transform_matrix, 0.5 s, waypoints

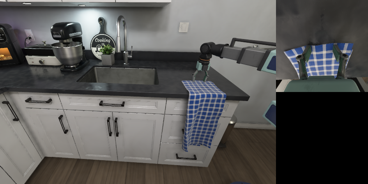R 543 365 926, 3 0 -100, -2 -100 0, 68. Base. Camera -342 764 1314, 87 5 -50, 6 -100 1
matrix: 0.999 -0.021 0.029 0.543 -0.021 -1.000 -0.002 0.365 0.029 0.002 -1.000 0.926; gripper: 0.068
base: 0.000 0.000 0.000

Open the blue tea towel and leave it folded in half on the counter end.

matrix: 0.999 -0.022 0.034 0.663 -0.022 -1.000 -0.004 0.365 0.034 0.003 -0.999 0.923
